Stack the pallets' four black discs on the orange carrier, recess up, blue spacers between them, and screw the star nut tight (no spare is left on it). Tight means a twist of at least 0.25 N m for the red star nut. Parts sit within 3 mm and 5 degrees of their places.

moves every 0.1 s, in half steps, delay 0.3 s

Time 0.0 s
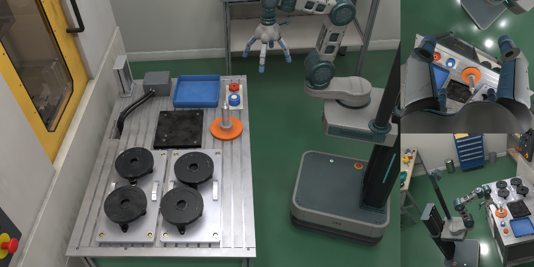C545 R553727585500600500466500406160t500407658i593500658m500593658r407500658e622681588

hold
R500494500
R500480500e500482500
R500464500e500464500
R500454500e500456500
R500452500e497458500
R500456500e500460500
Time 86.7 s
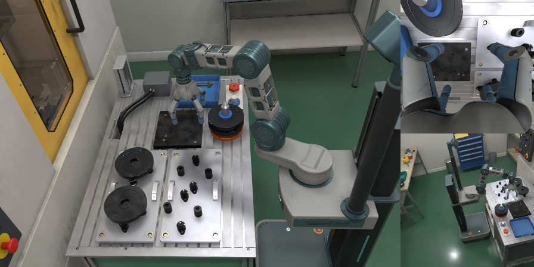C545 R467751533501600500426500433132t500424657i575500658m500575658r425500658e527670497

R437508462t500495500i506500500m500506500r494500500
R437510462t500496500m500505500
R434510461t500495500i506500500m500506500r494500500
R437514462t500496500
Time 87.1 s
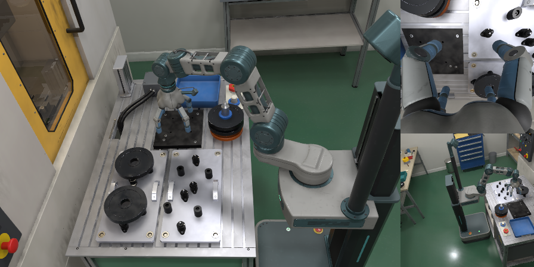C545 R452753524501600500426500433145t500418657i582500658m500582658r418500658e517673496

R441518463t500495500i505500500m500505500r495500500
R442520464t500496500i504500500m500504500r496500500
R442522464t500495499i505500499m500505499r495500499
R445528464t500496499i504500499m500504499r496500499
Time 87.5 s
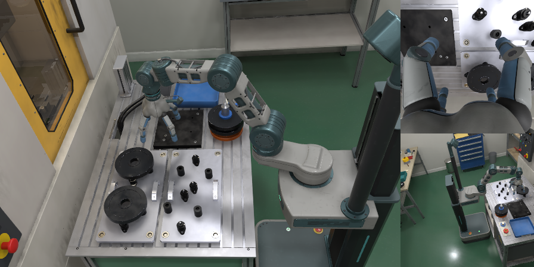C545 R438755516501600500426500433158t500412657i589500658m500589658r411500658e505679493

R446532466t500495498i505500498m500505498r495500498
R448534470t500496498i505500498m500505498r495500498
R449534474t500494496i506500496m500506496r494500496
R455532477t500496497
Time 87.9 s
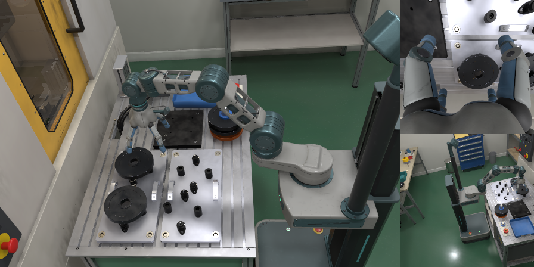C545 R426760508501600500426500433160t500406657i594500657m500594657r406500657e495686491

R460528480m500503498r497500498
R469524483t500499500
R477522489
R484516493
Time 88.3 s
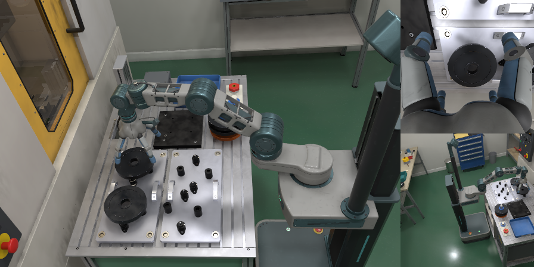C545 R415768502501600500426500433160t500399653i600500654m500600654r400500654e485697488

R489508494
hold
hold
hold
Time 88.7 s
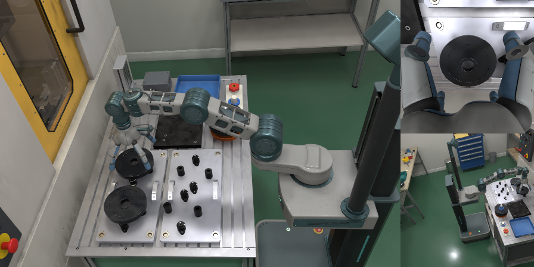C545 R410772499500600500426500433160t500398653i601500653m500602653r398500653e481704487

R497508500t500502501i501500500m500498501r501500501
R496516499t500501500m500499500r501500500
R496522496t500505502i496500502m500494503r506500503
R497526497t500501501i497500502m500498501r502500501
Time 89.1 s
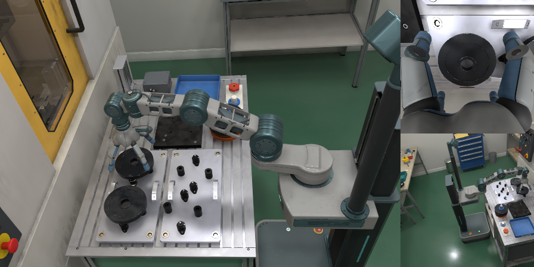C545 R409773499500600500426500433160t500398653i601500653m500602653r398500653e480705486

R499528499t500503501i494500502m500495502r506500502
R499528501t500500501i498500501m500500501r500500501
R499526501t500502501i495500502m500496502r504500502
R500520500t500499500i501500500m500501500r498500500
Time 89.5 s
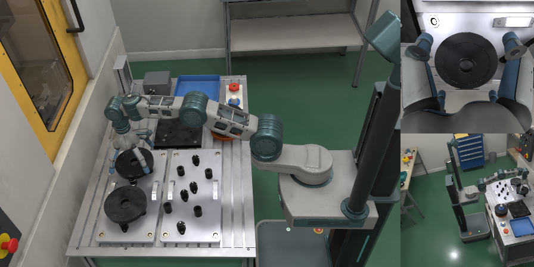C545 R409777498500600500426500433160t500402654i600500654m500598655r402500655e479707486

R500510500
R500502500r498500499
hold
hold
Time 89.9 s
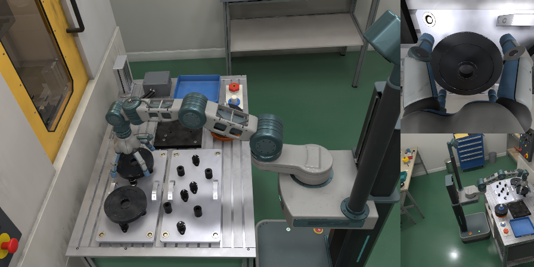C545 R408783498500600500426500433160t500403655i596500655m500596656r404500656e479709486

Rt500506502i497500502m500495502r506500502
Rr505500502
Rt500504502i496500502
Rt500507501i495500501m500493501r507500501
Ri495500501
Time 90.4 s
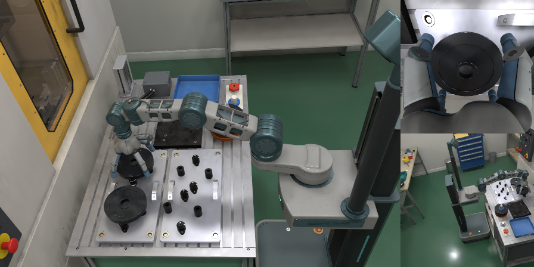C545 R408783498500600500426500433160t500405656i597500656m500595656r405500656e479709486

Rt500501500i494500500m500495500r506500500
Rt500499501i495500500m500496500r499500500
Rt500502501i499500500m500499500r502500501
Rt500518504i481500505m500481504r522500505
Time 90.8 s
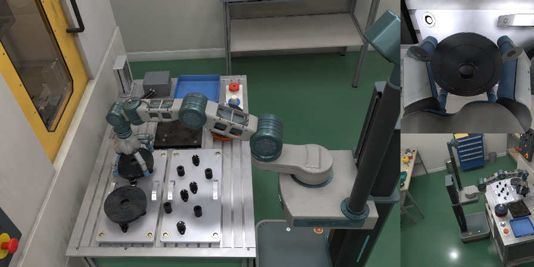C545 R409783499500600500426500433159t500410657i591500657m500588658r411500657e479709486

Rt500532504i460500506m500460504r545500504
Rt500541504i443500502m500443500r560500500
hold
hold
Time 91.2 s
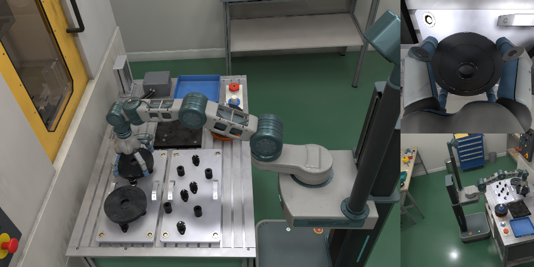C545 R409783499500600500426500433156t500411657i588500658m500585658r413500658e479709486

R499498499
R499494499i444499502r558499500
R500486497
R501474499
R501462499
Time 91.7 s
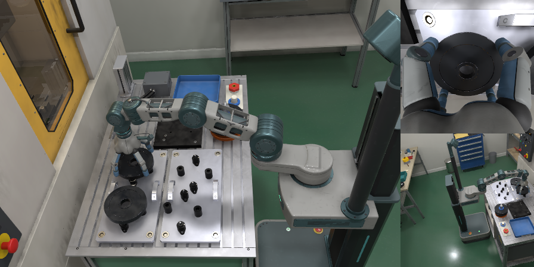C545 R408783499500600499426500433154t500412657i587500658m500585658r414500658e479709487

R503456500
R506446503
R510442507
R521446513
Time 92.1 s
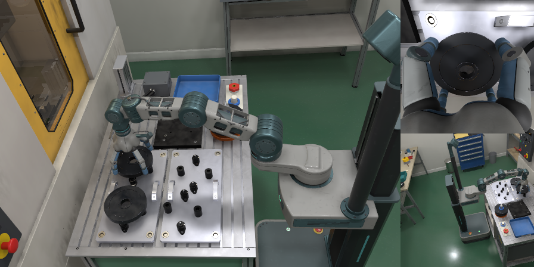C545 R409778498500600500426500433154t500412657i587500658m500584658r414500658e479707486

R532452519
R544460524
R552468527i444499502m499444500r558499500
R555474530i444499502m499444500r558499500
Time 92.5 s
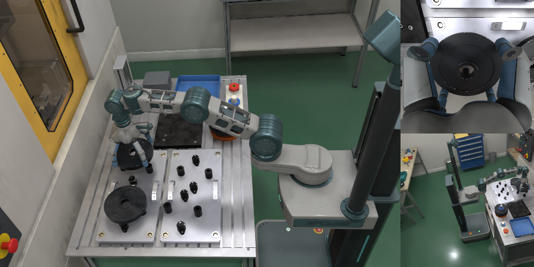C545 R411768500500600500426500433154t500412657i587500658m500584658r414500658e482703487

R554474531i444499502m499444500r558499500
R552474530i444498502m499444500r558499500
R554476529i444498502m499444500r558498500
R554476529i444498502m499444500r558498500
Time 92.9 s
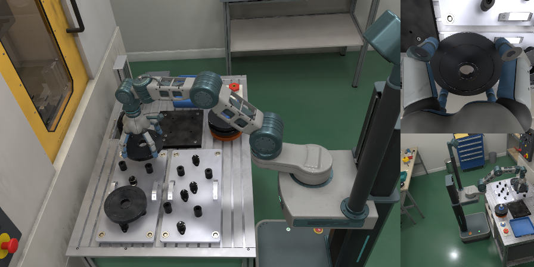C545 R422763506500600500426500433153t500412657i587500658m500584658r414500658e491690489

R554478529i444498502m498444500r558498500
R554476529i444498502m498444500r558498500
R555476530i444498502m498444500r558498500
R555476530i444498502m498444500r558498500
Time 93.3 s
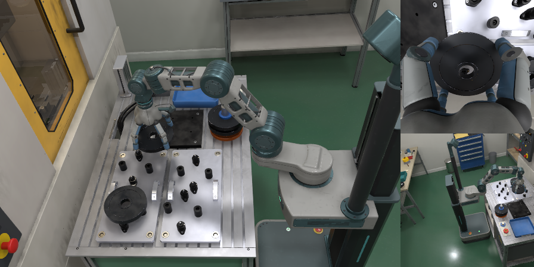C545 R433759512500600500426499433153t500412657i587500659m500584658r414500658e501682492

R554476531i444498502m498444500r558498500
R552476530i444498502m498444500r558498500
R552476530i444498502m498444500r558498500
R552478530i445498502m498444500r558498500
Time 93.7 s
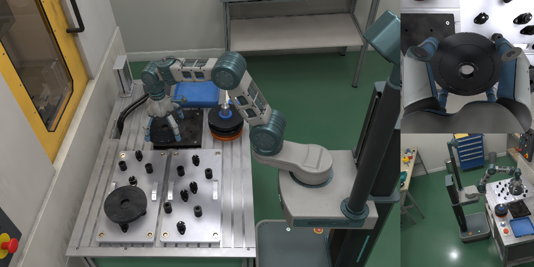C545 R445755519500600500426500433153t500412657i587500659m500584658r414500658e510676494

R552478530i445498502m498444500r558498500
R552478530i445498502m498444500r558498500
R552480530i445498502m498444500r558498500
R552482530i445498502m498444500r558498500
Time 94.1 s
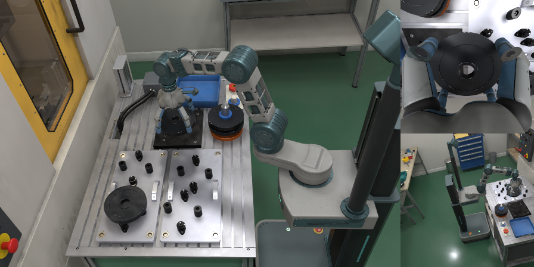C545 R456752526500600500426500433153t500412657i587500659m500584659r414500658e519672496

R554482529i445497502m498444500r558498500
R554480529i445497502m498444500r558497500
R555482530i445497502m498444500r558497500
R554486531i445497502m498444500r558497500
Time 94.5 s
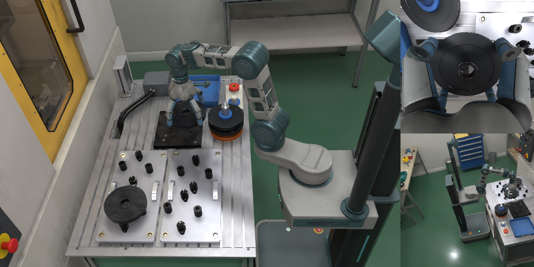C545 R467749532500600500426500433153t500412657i587500659m500584659r414500658e527670497

R552490530i445497502m498444500r558497500
R554492529i445497502m497444500r558497500
R555494527t500540504i445497502m497444500r558497500
R554494529i445497502m497444500r558497500
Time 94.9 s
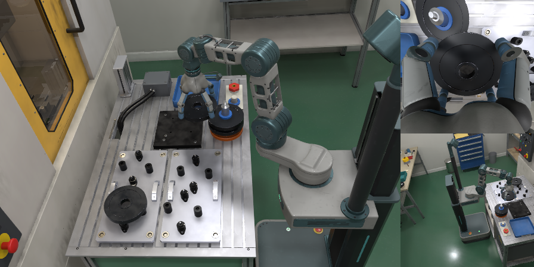C545 R478746539500600500426500433153t500412657i587500659m500584659r414500658e535668497

R552492530i445497502m497444500r558497500
R549492530i445497502m497444500r558497500
R548492529i445497502m497444500r558497500
R547494527i445497502m497445500r558497500
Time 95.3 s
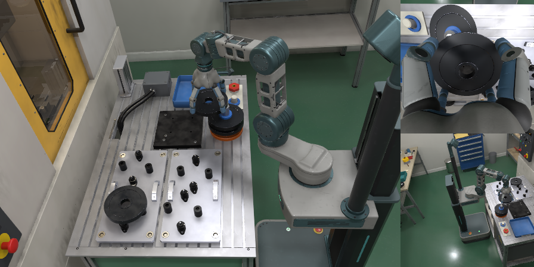C545 R490746545500600500426500433153t500412657i587500659m500584659r414500658e542667498

R542498523i445497502m497445500r558497500
R534506517i445497502m497445500r558497500
R525514514i445497502m497445500r558497500
R517518509i445497502m497445500r558497500
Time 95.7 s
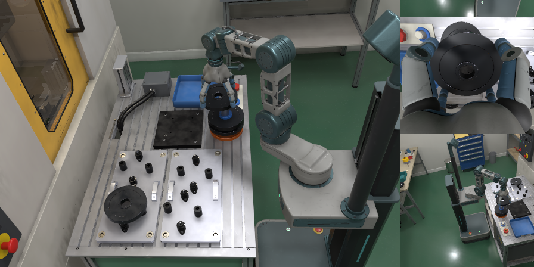C545 R500746552500600500426500433153t500412657i587500659m500585659r414500658e547667499

R510516504i445497502m497445500r558497500
R503510500i445497502m497445500r558497500
R501504499i446497502m497445500r558497500
R501500499i446497502m497445500r558497500
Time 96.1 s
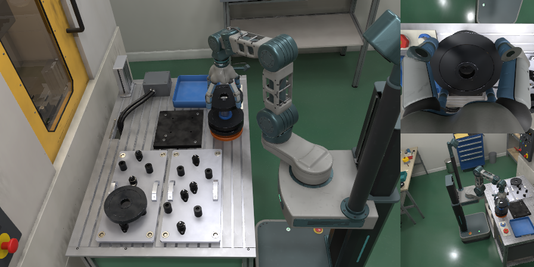C545 R505750554500600500426500433153t500412657i587500659m500585658r414500658e549667500

Ri446497502m497445500r558497500
Ri446497502m497445500r558497500
Ri446497502m497445500r559497500
Ri446496502m497445500r559497500
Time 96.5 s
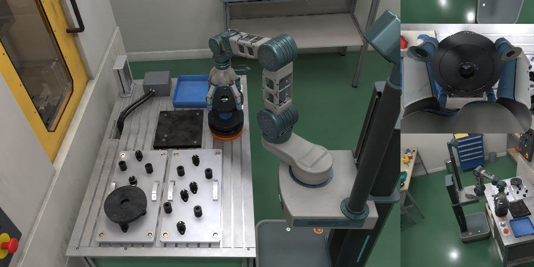C545 R505753554500600500426500433153t500412657i587500659m500585658r414500658e549667501

Ri446496502m497445500r559497500
R500496500i446496502m497445500r559497500
R500502500i446496502m497445500r559497500
R501506501i446496502m497445500r559496500
R501506501t499540504i446496502m497445500r559496500
R501506501t499540504i446496502m497445500r559496499
R500506500t499540504i446496502m497445500r559496499
R500506500t499540504i446496502m497445500r559496499
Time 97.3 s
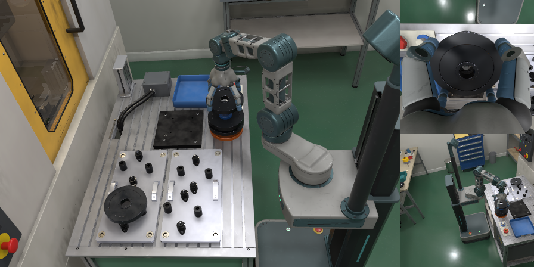C545 R505754554500600500426500433153t500412657i587500659m500585658r414500658e549667501

R500506500t499540504i446496502m497445500r559496499
R500506500t499540504i446496502m497445500r559496499
R501504499t499540504i447496502m497446500r559496499
R501504499t499540504i447496502m497446500r559496499
